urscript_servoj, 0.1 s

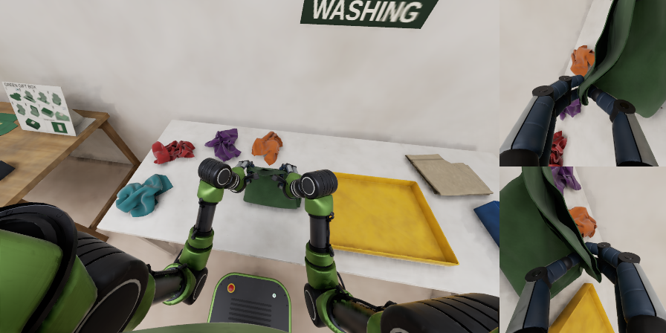R joints -14 2 135 19 -112 27, 541 -66 219, 84 24 -49, 54 -31 78, 0, tips 0 -8 141, 12 9 144, -12 10 144. L joints -13 2 135 20 -112 24, 540 70 221, 84 -27 -47, -54 -30 -79, 0, tips 0 8 146, 12 -7 147, -12 -7 148. Torso joints 571. Base. Head 8 52. Camera 115 10 789, 60 9 -79, 14 -99 0
servoj([-0.2527, 0.0435, 2.3505, 0.3297, -1.9572, 0.4709]) # right
rq_move(254) # right
set_thumb([0.000, -0.008, 0.141]) # right
set_index([0.012, 0.009, 0.144]) # right
set_middle([-0.012, 0.010, 0.144]) # right
servoj([-0.2250, 0.0315, 2.3607, 0.3540, -1.9501, 0.4257]) # left
rq_move(255) # left
set_thumb([0.000, 0.008, 0.146]) # left
set_index([0.012, -0.007, 0.147]) # left
set_middle([-0.012, -0.007, 0.148]) # left
set_torso([0.571])
set_base([0.000, 0.000, 0.0000])
set_head([0.1395, 0.9069])

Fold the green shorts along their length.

servoj([-0.2502, 0.0480, 2.3406, 0.3314, -1.9544, 0.4693]) # right
rq_move(255) # right
set_thumb([0.000, 0.013, 0.128]) # right
set_index([0.012, -0.008, 0.135]) # right
set_middle([-0.012, -0.009, 0.135]) # right
servoj([-0.2228, 0.0358, 2.3512, 0.3553, -1.9468, 0.4242]) # left
set_thumb([0.000, -0.025, 0.123]) # left
set_index([0.012, 0.020, 0.132]) # left
set_middle([-0.012, 0.022, 0.131]) # left
set_base([-0.001, 0.000, 0.0000])
